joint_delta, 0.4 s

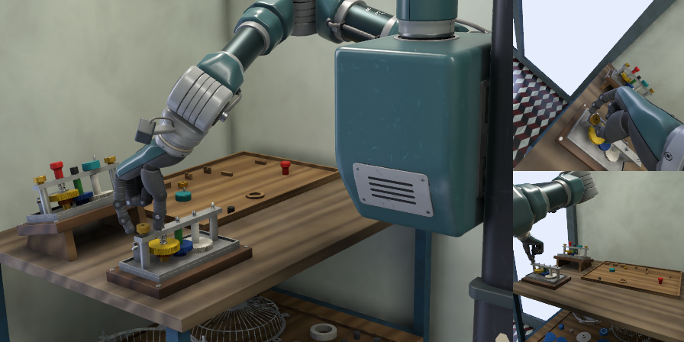R joints 107 7 -108 114 -118 76 -74, 444 138 99, 0 0 -100, 99 15 0, 7, tips 2 31 124, 30 61 126, 7 44 70, -10 41 62, -22 40 56. Torso joints 632. Camera -471 956 518, 62 -74 -27, -77 -64 -3

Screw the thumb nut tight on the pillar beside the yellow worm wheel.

R500500500500500500500494t508510500i494490498m500500502r500500500l501500501
